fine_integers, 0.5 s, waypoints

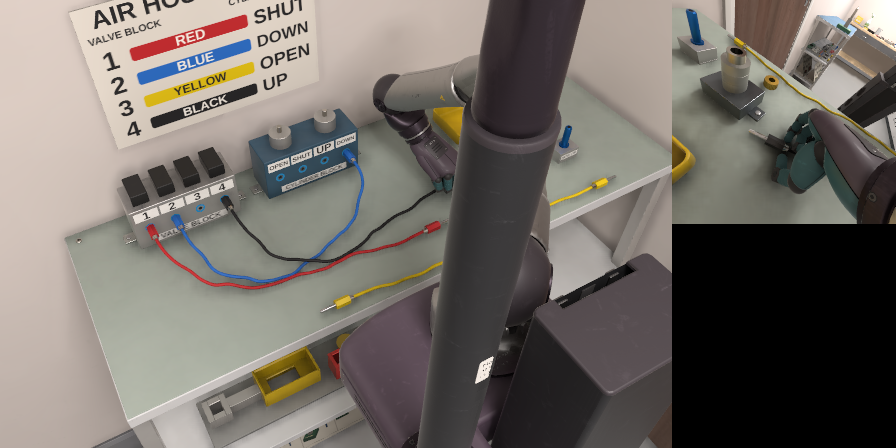R 508 -289 -5, 5 -24 -97, -97 -23 0, 10, tips 18 29 106, 18 65 108, 7 43 74, -10 40 66, -21 39 59. Base. Camera -266 365 964, 60 -30 -74, -47 -88 -3
50841,-28907,-454,23288,-18493,2817,970,1750,2937,10586,1756,6492,10776,665,4322,7393,-960,4050,6603,-2138,3885,5949,0,0,0

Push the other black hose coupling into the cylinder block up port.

50834,-28905,-663,23323,-18472,2807,249,1751,3335,10585,1809,5770,10766,661,4305,7369,-962,4053,6619,-2099,3900,5927,7,5,0
